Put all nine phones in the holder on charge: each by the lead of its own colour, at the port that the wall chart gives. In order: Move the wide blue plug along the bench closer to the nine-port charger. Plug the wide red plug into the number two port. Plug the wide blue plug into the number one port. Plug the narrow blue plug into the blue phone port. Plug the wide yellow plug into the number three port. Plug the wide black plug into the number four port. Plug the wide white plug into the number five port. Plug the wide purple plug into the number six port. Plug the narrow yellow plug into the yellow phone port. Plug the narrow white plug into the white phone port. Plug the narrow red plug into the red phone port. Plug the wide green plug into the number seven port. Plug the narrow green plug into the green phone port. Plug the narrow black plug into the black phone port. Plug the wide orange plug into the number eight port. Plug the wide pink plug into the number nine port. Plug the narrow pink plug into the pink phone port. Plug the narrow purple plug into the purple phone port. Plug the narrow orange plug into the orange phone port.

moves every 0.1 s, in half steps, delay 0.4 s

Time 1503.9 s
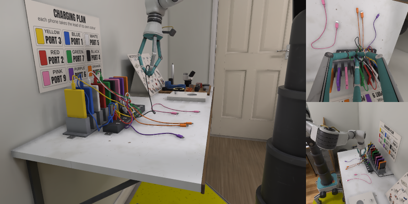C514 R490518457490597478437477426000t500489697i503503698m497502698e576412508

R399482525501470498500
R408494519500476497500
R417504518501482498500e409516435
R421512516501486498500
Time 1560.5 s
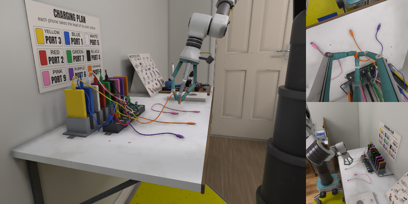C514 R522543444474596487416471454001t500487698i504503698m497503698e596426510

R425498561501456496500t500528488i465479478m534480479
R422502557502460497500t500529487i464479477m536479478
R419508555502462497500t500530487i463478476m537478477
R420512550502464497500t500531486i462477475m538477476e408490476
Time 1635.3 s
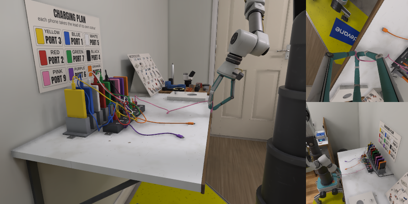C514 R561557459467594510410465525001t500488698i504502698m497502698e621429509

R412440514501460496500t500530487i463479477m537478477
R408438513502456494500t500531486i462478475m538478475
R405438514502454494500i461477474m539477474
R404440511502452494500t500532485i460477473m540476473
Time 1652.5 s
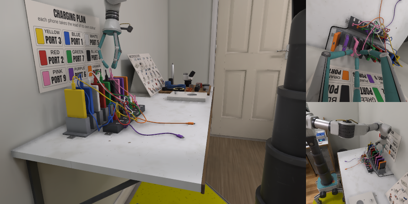C514 R452510478495598483457482412025t500478699i515509699m484509700e548413494

R573504425501542486500e511492506
R561520431502544484500e500498500
R557530438502544484500e491504496
R552536441501544486500
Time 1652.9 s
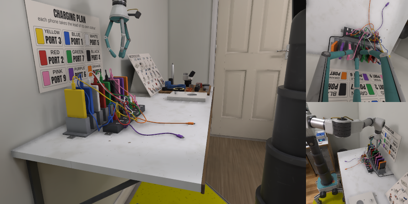C514 R468500465498599485439487422025t500478699i515509699m484509700e558408500

R548540443501544486500
R546540445502544487500
R546540445504544485500
R548540446502544487500
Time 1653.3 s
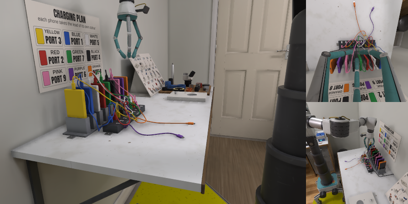C514 R478504454503599487420494440025t500478699i515509699m484509700e558408501

R546540445501544486500
R548542446501544486500
R547544448502544487500
R547546448502544487500e482522487
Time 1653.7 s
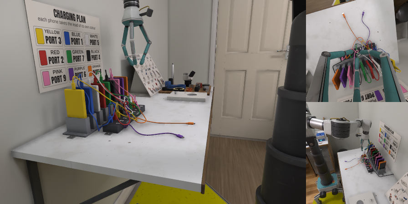C514 R485510445507599487408501460025t500478699i515509699m484509700e557411500

R548548449502546487500e481522486
R547548450502544487500
R546554452502544487500
R546556452501544486500
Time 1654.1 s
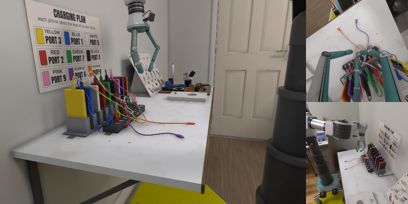C514 R492517436511598486401509486025t500478699i515509699m484509700e555415498

R548558453501544486500
R546560455502544487500
R547562458502544487500
R547564458502544487500e490544483
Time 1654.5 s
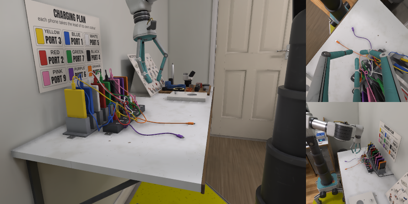C514 R500525427516598484402518512025t500478699i515509699m484509700e552419496

R548566456502544487500e490542483
R547568458502544487500
R544572458502544487500
R538574463501540488500
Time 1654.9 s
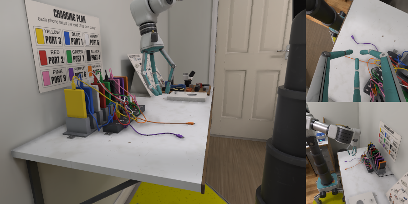C514 R508535419519596481411525538025t500478699i515509699m484509700e551427494

R532576471502534491500
R523578480500526493500
R516576485502520494500
R509556492500514497500e493530480
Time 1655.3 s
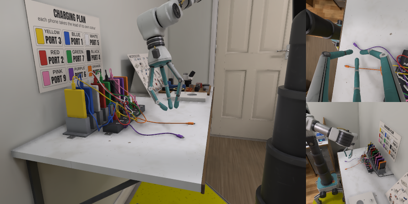C514 R516547411522595477426531560025t500478699i515509699m484509700e550435491

Re493512490
hold
hold
hold
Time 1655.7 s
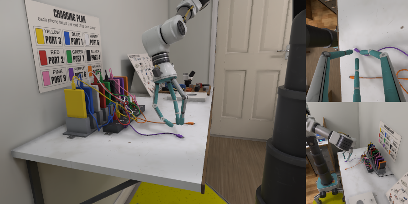C514 R520561407523594475439534571025t500478699i515509699m484509700e551444488

Rt500504500i494497500m506497500
hold
hold
Ri499499500m502499500
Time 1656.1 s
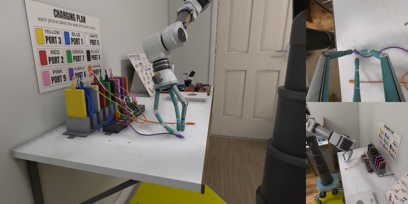C514 R519562406522594474440535572025t500478699i515509699m484509700e550444488

hold
hold
hold
hold
hold
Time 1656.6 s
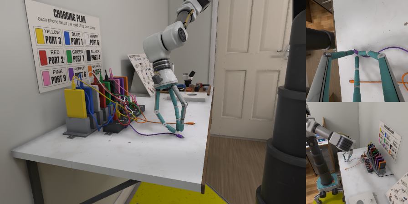C514 R519562406522594474440535572014t500482699i510506699m491505700e550443488

hold
hold
R502502501
hold
hold
R500508500500496500500
R499516502500492500500
R497520500500488500500
R498520503500490500500
R499514502502492501500
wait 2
R503502502500500500500
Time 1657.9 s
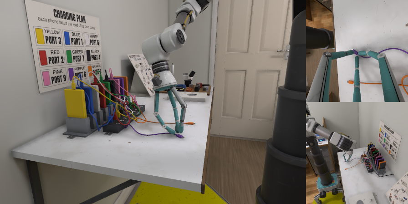C514 R519564406524594475436535569014t500482699i510506699m491505700e549445486

hold
Rm500501500
Ri497498501m502499500
Ri495497501m504499500
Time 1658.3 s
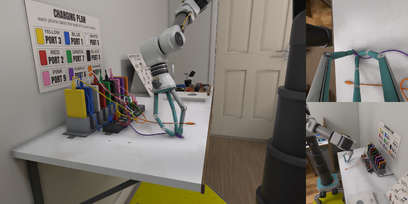C514 R519565407524594476435534568014t500482699i509506699m491505700e548445485

Ri494497501
Ri496499500m501500500
Ri498501499m499500500
Ri502504498m499500499
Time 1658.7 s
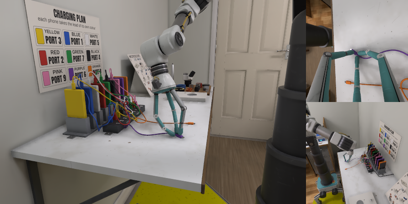C514 R519565407524594476435534568010t500482699i507503700m493505700e548445485

Ri503505499
Ri505504499
Ri502500500
Ri502498501
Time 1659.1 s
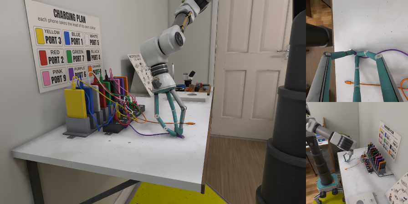C514 R519565407524594476435534568010t500482699i506505699m492504699e548445485

Ri500498501
Ri498498501m500500501
Ri497498501
Ri496499500
hold
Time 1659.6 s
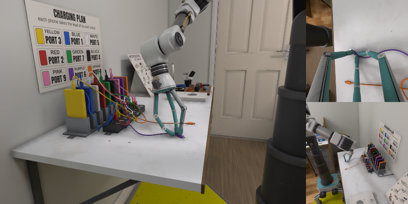C514 R519565407524594476435534568012t500482699i509505699m492504699e548445485

R503502500i500501500m501500500
R504502498i501501500
R508502496500498500500i502501499m502500499
R514502491500492500500i503501499
